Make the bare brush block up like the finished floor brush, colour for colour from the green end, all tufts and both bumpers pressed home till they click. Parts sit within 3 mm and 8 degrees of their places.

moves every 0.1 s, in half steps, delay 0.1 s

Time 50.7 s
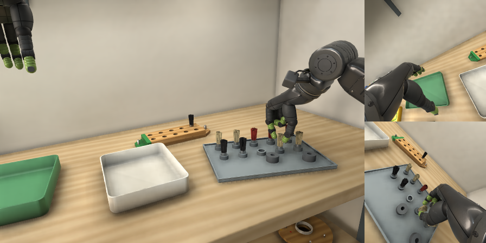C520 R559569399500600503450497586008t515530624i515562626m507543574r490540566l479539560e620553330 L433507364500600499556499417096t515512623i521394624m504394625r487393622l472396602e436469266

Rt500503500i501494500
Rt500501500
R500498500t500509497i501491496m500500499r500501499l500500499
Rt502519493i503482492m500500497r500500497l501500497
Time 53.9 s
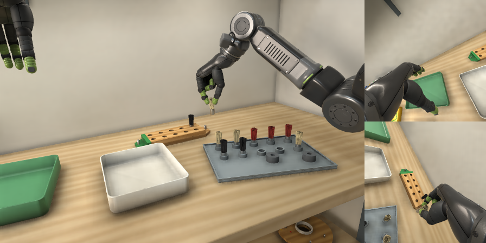C520 R516550432500600502412499548002t515534623i516557625m507545563r490543556l478542551e587539381 L433507364500600499556499417096t515512623i521394624m504394625r487393622l472396602e436469266

R445514535501486503500
R460526525
R479536514
R492542504
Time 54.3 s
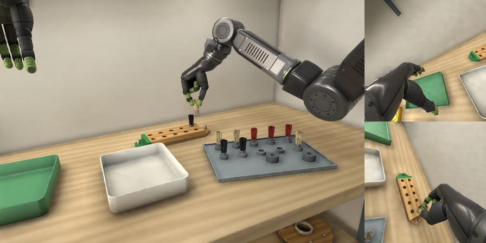C520 R508555438499600502410498543002t515534623i516557625m507545563r490543556l478542551e581536383 L433507364500600499556499417096t515512623i521394624m504394625r487393622l472396602e436469266

R498540499
R501532498
R501524498
R501516496t506532485
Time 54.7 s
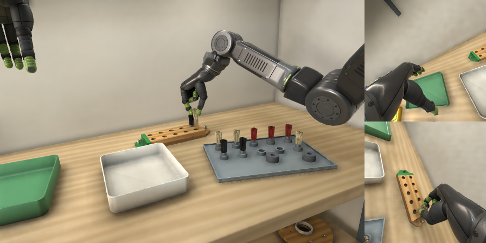C520 R508562438499600502410498543002t515534623i516557625m507545563r490543556l478542551e582538381 L433507364500600499556499417096t515512623i521394624m504394625r487393622l472396602e436469266

hold
R501500498
hold
hold
R501498496
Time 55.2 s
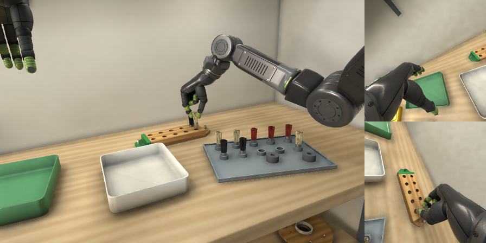C520 R508563438498600502410498543002t516534623i516556625m507545563r490543556l478542551e582538381 L433507364500600499556499417096t515512623i521394624m504394625r487393622l472396602e436469266

R500500494
R500502494
hold
R501502496
R501504498
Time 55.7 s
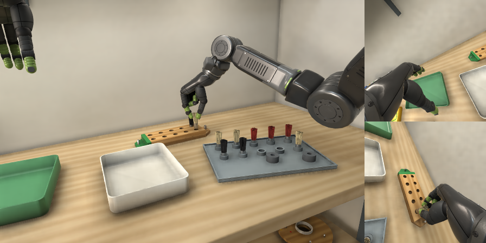C520 R507564437498600502410498543002t516534623i516556625m507545563r490543556l478542551e582538380 L433507364500600499556499417096t515512623i521394624m504394625r487393622l472396602e436469266

R503506499
R503506499
R503506499
R501508498
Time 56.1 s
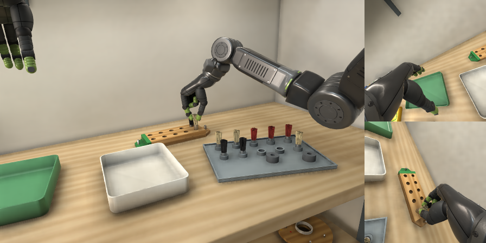C520 R508565437499600502410498543002t516534623i516556625m507545563r490543556l478542551e582539380 L433507364500600499556499417096t515512623i521394624m504394625r487393622l472396602e436469266

R501508498
R501508498
R501506498
R501506498
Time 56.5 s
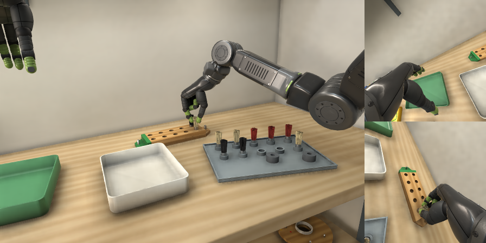C520 R508567437498600502410498543002t516534623i516556625m507545563r490543556l478542551e582539379 L433507364500600499556499417096t515512623i521394624m504394625r487393622l472396602e436469266

R501504498
hold
hold
hold
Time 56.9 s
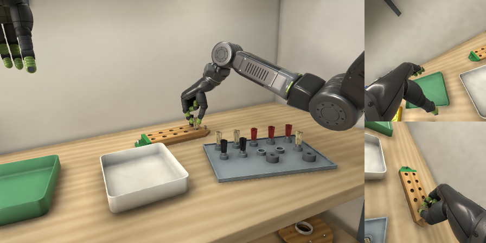C520 R508568437498600502410497543002t516534623i516556625m507545563r490543556l478542551e582539379 L433507364500600499556499417096t515512623i521394624m504394625r487393622l472396602e436469266

hold
R500500500
R500498500
hold
hold
R501496498
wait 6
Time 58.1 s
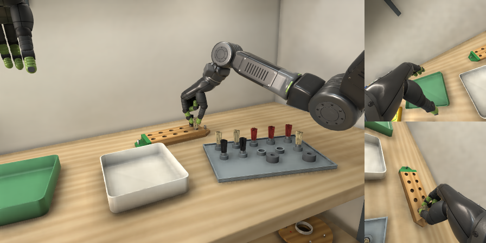C520 R507568437498600502410498543002t516534624i516556625m507545563r490543556l478542551e582539379 L433507364500600499556499417096t515512623i521394624m504394625r487393622l472396602e436469266

hold
R503496499
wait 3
R501496498
R501494498
hold
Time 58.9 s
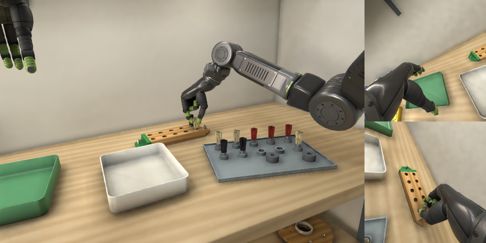C520 R508567437498600502410498543002t516534624i516556625m507545563r490543556l478542551e582539379 L433507364500600499556499417096t515512623i521394624m504394625r487393622l472396602e436469266

hold
hold
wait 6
R503498499t504524491i504477489
Rt501509497i501492497
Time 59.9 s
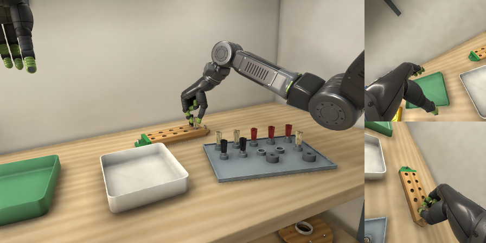C520 R508567437498600502410498543002t516534624i516556625m507545563r490543556l478542551e582539379 L433507364500600499556499417096t515512623i521394624m504394625r487393622l472396602e436469266

Rt500499500i500501500
Rt500499500i500501500
Rt500499500i500501500
Rt500498500i500501500
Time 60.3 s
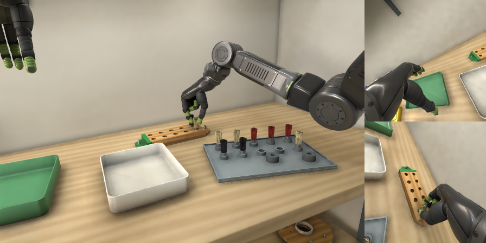C520 R508567437498600502410498543006t516531624i516559625m507545563r490543556l478542551e583539379 L433507364500600499556499417096t515512623i521394624m504394625r487393622l472396602e436469266

Rt500495500i499506500m500500502r500499501l500499501
Rt500493500i499509499m500499505r500499502
Rt500496500i499507500m500499504r500498506l501498505
Rm500497505r500499504l501499503
Rm499498504l501499506
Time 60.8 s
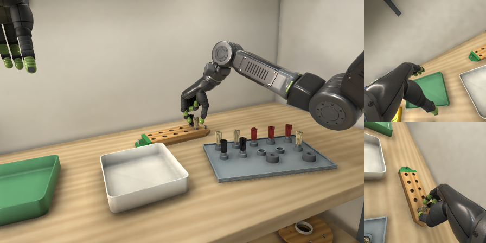C520 R508567437498600502410498543016t516525624i515567625m507543568r490541560l478540554e583539380 L433507364500600499556499417096t515512623i521394624m504394625r487393622l472396602e436469266

Rr500498503
Rm500500502r500498503l500499504
Rm500501502r500499503
hold
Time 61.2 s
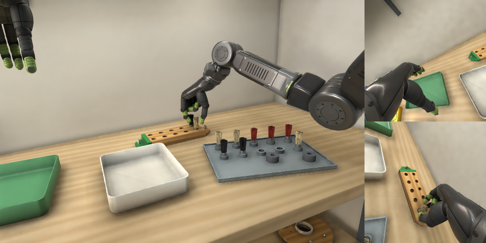C520 R508567437498600502410498543015t516525624i515568625m506542572r490539564l479539559e583539380 L433507364500600499556499417096t515512623i521394624m504394625r487393622l472396602e436469266

Rr500501501
R501490498m500501501r500501501
R501480498m500501501r500501501
R501464498m500501501r500500501e490494505
R503454497m500501501
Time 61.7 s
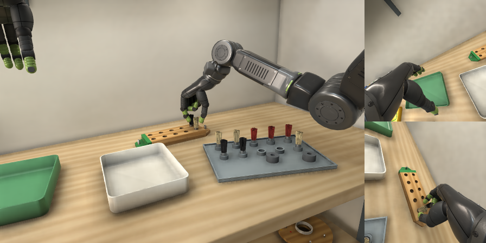C520 R508565437498600502410498543016t516525624i515568625m506543573r490540565l479539559e582539380 L433507364500600499556499417096t515512623i521394624m504394625r487393622l472396602e436469266

R514450490500502500500
R533458481500508500500
R552470469500516500500
R564484460500520500500
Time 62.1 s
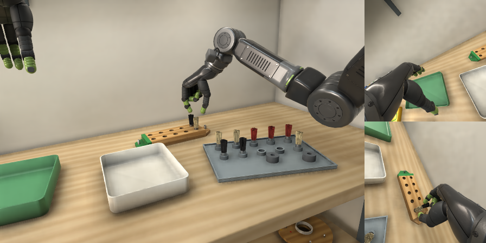C520 R511557435498600503411497546016t516525624i515568625m506544574r490540566l479539559e585539380 L433507364500600499556499417096t515512623i521394624m504394625r487393622l472396602e436469266

R571492456498522499500
R575496457498522499500
R576498455498522499500
R576500455500522500500
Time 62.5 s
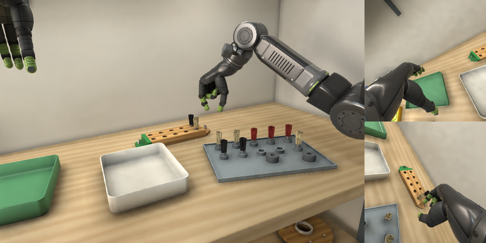C520 R525556427498600502419497558016t516525624i515568625m506544574r490540566l479539559e597545372 L433507364500600499556499417096t515512623i521394624m504394625r487393622l472396602e436469266

R576500453500522500500e550524449
R578502454499522497500
R578502454499524497500
R580500455498524499500
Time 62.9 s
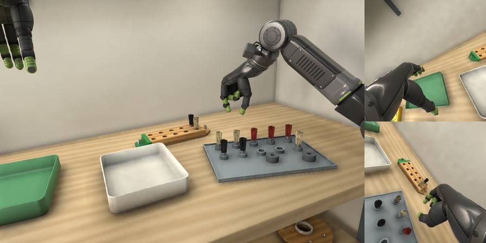C520 R539556418499600503429497570016t516525624i515568625m506544574r490540566l479539559e607549362 L433507364500600499556499417096t515512623i521394624m504394625r487393622l472396602e436470266

R580498455500522500500
R580500455500522500500
R577500456501522498500
R575498457498522499500
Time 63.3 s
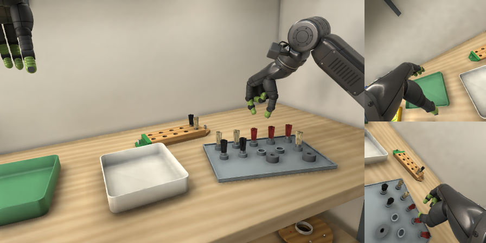C520 R554556410499600503440497580016t516525624i515568625m506544574r490540566l479539559e617551349 L433507364500600499556499417096t515512623i521394624m504394625r487393622l472396602e436470267

R569498462499516497500
R562500464498512499500
R552506469
R542514474
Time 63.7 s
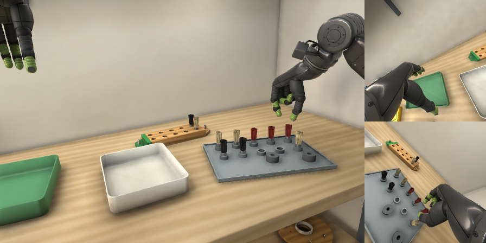C520 R567556403499600503449497586016t516525624i515568625m506544574r490540566l479539559e625551338 L433507364500600499556499417096t515512623i521394624m504394625r487393622l472396602e436470267

R527524481
R514530490
R503530497
R499524497
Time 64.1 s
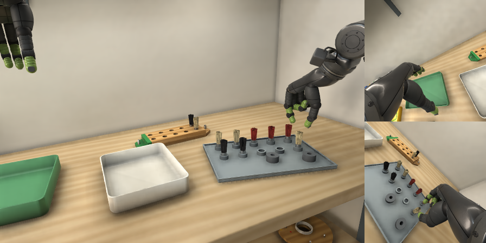C520 R572561400499600502449498586016t516525624i515568625m506544574r490540566l479539559e628550330 L433507364500600499556499417096t515512623i521394624m504394625r487393622l472396602e436470267

R499516497
hold
R500502500
hold
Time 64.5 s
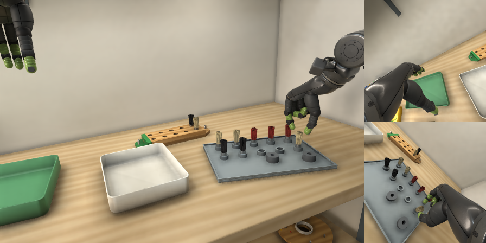C520 R572564399500600502449498586016t516525624i515568625m506544574r490540566l479539559e628550328 L433507364500600499556499417096t515512623i521394624m504394625r487393622l472396602e436470267

hold
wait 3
R499498502
hold
hold
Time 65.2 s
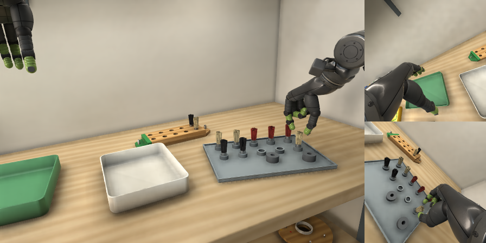C520 R572564400500600502449498586016t516525624i515568625m506544574r490540566l479539559e628550328 L433507364500600499556499417096t515512623i521394624m504394625r487393622l472396602e436470267

hold
R499510497
R499520496
R499524496
R499518497
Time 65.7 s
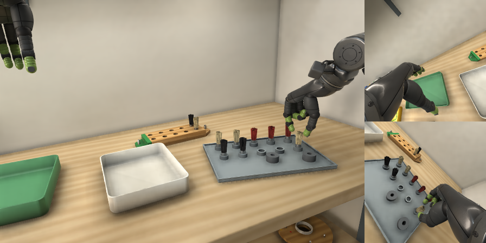C520 R572567400500600502449498586016t516525624i515568625m506544574r490540566l479539559e628550326 L433507364500600499556499417096t515512623i521394624m504394625r487393622l472396602e436470267

R499510497
hold
hold
R500498500t500501501i500497500
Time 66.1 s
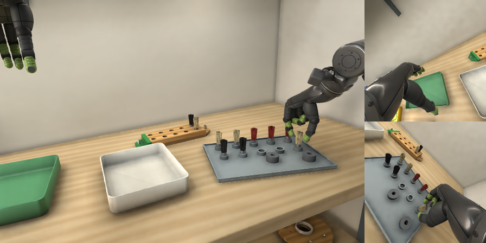C520 R572569399500600502449498586016t516525624i515568625m506544574r490540566l479539559e627550325 L433507364500600499556499417096t515512623i521394624m504394625r487393622l472396602e436470267

Rt499504501i500495500
Ri500495500
Rt499506500i500495500
Rt500506500i500494500
Rt500506500i500494500
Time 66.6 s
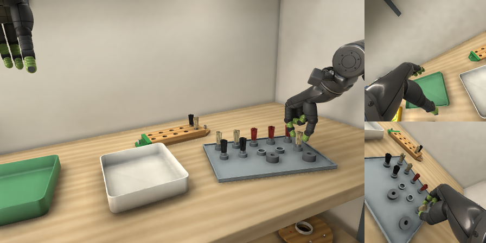C520 R572569399500600502449498586008t515530625i515562626m506544574r490540566l479539559e627550325 L433507364500600499556499417096t515512623i521394624m504394625r487393622l472396602e436470267

hold
Rt501512496i502489496m500500499r500500499l500500499
Rt502523491i504478490m500500497r500500497l501500497
Rt504532485i506470484
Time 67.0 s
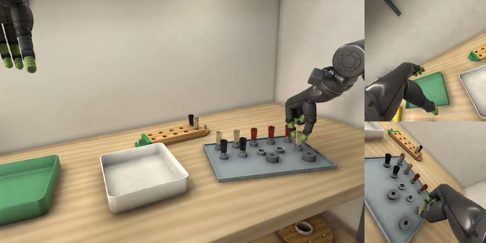C520 R572569399500600502449498586003t515533625i516559626m506544574r490540565l478539559e627550325 L433507364500600499556499417096t515512623i521394624m504394625r487393622l472396602e436470267

Ri506470484m500500497r500500497l501501497
Rt504532485i506469484m500500497r500500497l501501497
Rt504532485i506468483m500500497r500500497
Rt504533484m500500497r500500497l500500498
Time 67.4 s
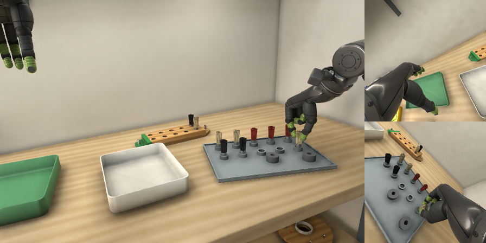C520 R572569399500600502449498586001t515535624i516558625m507544569r490540561l479540555e627550325 L433507364500600499556499417096t515512623i521394624m504394625r487393622l472396602e436470267

Rt505533484i506467482m500500497r500501497l500500498
Rm500500497l500500498
R500492500m500500497r500501498l500501498
R501482498m500500497
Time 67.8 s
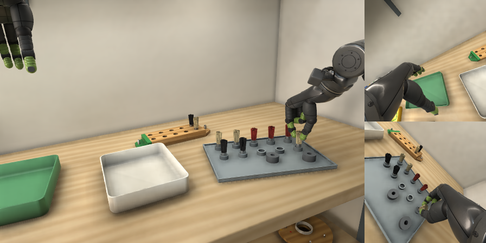C520 R572569399500600502449498586001t514535624i516558625m507544566r491541558l479540552e627550325 L433507364500600499556499417096t515512623i521394624m504394625r487393622l472396602e436470267

R501468498e493504515
R499458497m500501498r499501499l500501499
R498448499
R497438501
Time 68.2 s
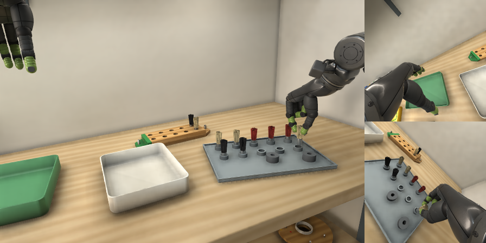C520 R572563399500600502449498586002t514535624i516558625m507545563r490541556l479541551e626551329 L433507364500600499556499417096t515512623i521394624m504394625r487393622l472396602e436470267

R487434508500496500500t506533484r500502499
R467442519500490500500
R446460531500484500500
R431480538501482498500
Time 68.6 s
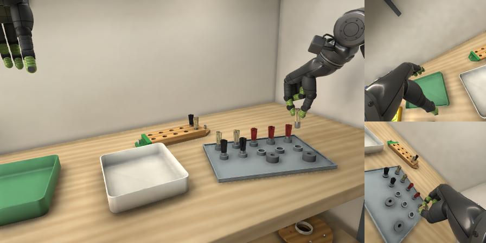C520 R568551402499600503446497584002t515535624i516558625m507545562r490543556l478542551e623550345 L433507364500600499556499417096t515512623i521394624m504394625r487393622l472396602e436470267

R423494542500482500500
R423496544500482500500
R423496544499482502500
R425494543500482500500
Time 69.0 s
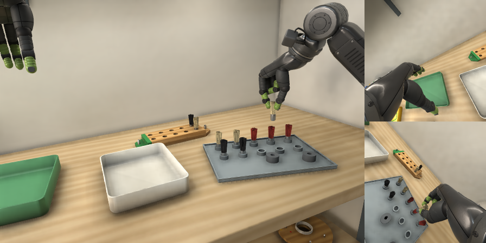C520 R554550410500600502436498577002t515535624i516558625m507545562r490543556l478542551e615548359 L433507364500600499556499417096t515512623i521394624m504394625r487393622l472396602e436470267

R426496541502482501500
R426496541502482501500
R423498542501480503500
R423500542501482503500
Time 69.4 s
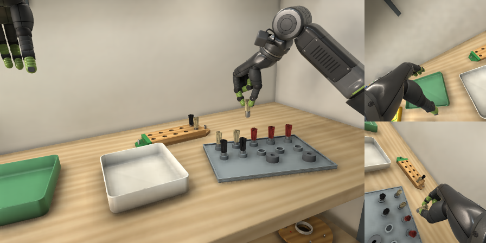C520 R539550419500600502427499568002t515535624i516558625m507545562r490543556l478542551e605545370 L433507364500600499556499417096t515512623i521394624m504394625r487393622l472396602e436470267

R424500540501482503500e440484537
R424498538502482501500
R424498538500482500500
R424498540501482503500
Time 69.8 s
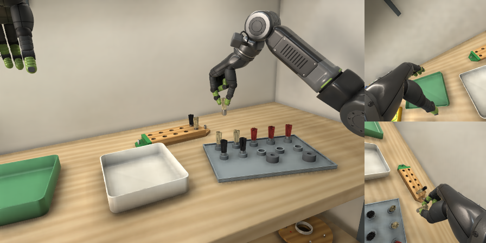C520 R525550427500600502419498559002t515535624i516558625m507545562r490543556l478542551e593541378 L433507364500600499556499417096t515512623i521394624m504394625r487393622l472396602e436470266

R424498540501482503500
R426498541501482503500
R426498539502482501500
R429498536502484501500
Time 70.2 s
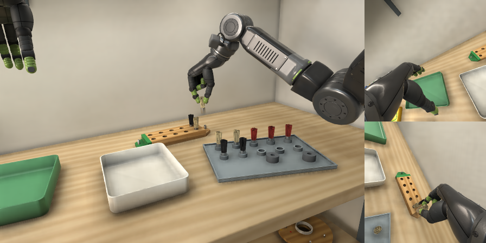C520 R510550436499600502413498549002t515535624i516558625m507545562r490543556l478542551e581534385 L433507364500600499556499417096t515512623i521394624m504394625r487393622l472396602e436470266

R435504531502490501500
R445514528501494503500
R462526519
R480536510t507533484
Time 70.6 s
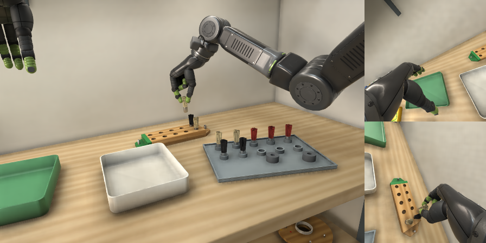C520 R498552443499600502409498542002t515535624i516558625m507545562r490543556l478542551e572529388 L433507364500600499556499417096t515512623i521394624m504394625r487393622l472396602e436470266

R493540502
R499538497
R501532498
R501524498
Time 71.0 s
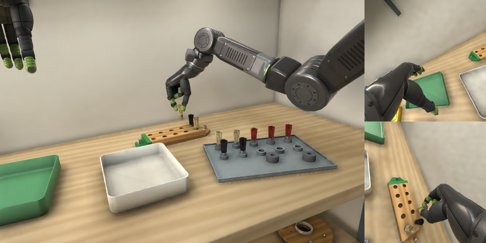C520 R496560444498600502409498542002t516535624i516558625m507545562r490543556l478542551e572531386 L433507364500600499556499417096t515512623i521394624m504394625r487393622l472396602e436470266

R501514498
R501506498
hold
R503498497
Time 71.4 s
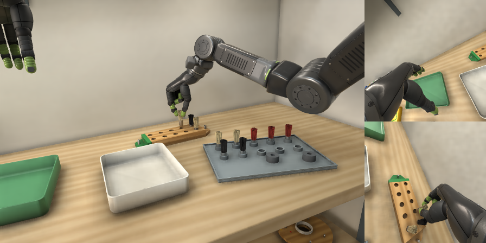C520 R496563444498600502409497542002t517535624i516558625m507545562r490543556l478542551e572531385 L433507364500600499556499417096t515512623i521394624m504394625r487393622l472396602e436470266

hold
hold
hold
hold
hold
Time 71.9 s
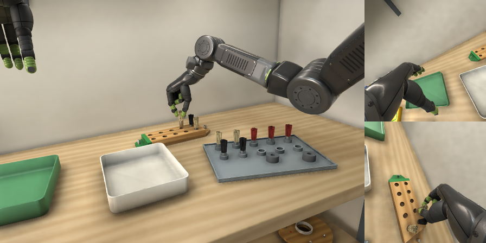C520 R496563443498600502409497542002t517535624i516558625m507545562r490543556l478542551e572531385 L433507364500600499556499417096t515512623i521394624m504394625r487393622l472396602e436470266

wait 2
R501496496t503533484
R502500492
R503502490
R502502492
R501502496
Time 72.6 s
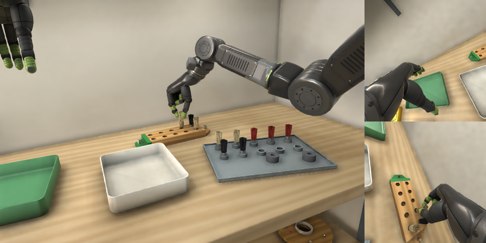C520 R497563442498600503409497542002t516535624i516558625m507545562r490543556l478542551e573532385 L433507364500600499556499417096t515512623i521394624m504394625r487393622l472396602e436470266

R501506496
R501508496
R501508496
R501506498
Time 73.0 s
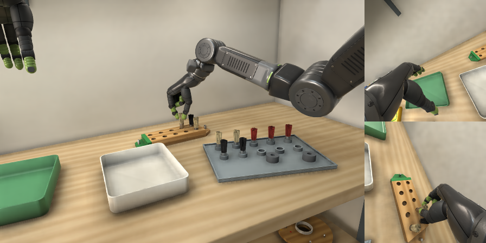C520 R497565442498600502409497542002t516535624i516558625m507545562r490543556l478542551e573533384 L433507364500600499556499417096t515512623i521394624m504394625r487393622l472396602e436470266

R501506498
R501506498
R501506496
R501506496
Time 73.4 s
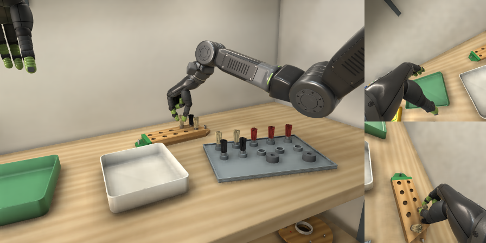C520 R497567442498600502409497542002t516535624i516558625m507545562r490543556l478542551e573533384 L433507364500600499556499417096t515512623i521394624m504394625r487393622l472396602e436470266

R501506498
R503506499
hold
hold
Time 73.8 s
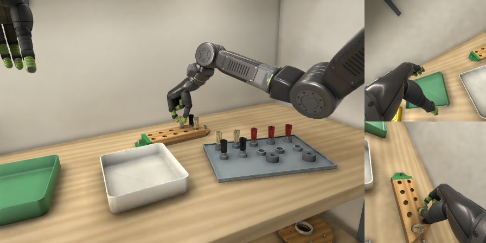C520 R496568442498600503409497542002t516535624i516558625m507545562r490543556l478542551e573533384 L433507364500600499556499417096t515512623i521394624m504394625r487393622l472396602e436470266

hold
hold
R503500499
R503498499
R503496499
R503494499
R503492499
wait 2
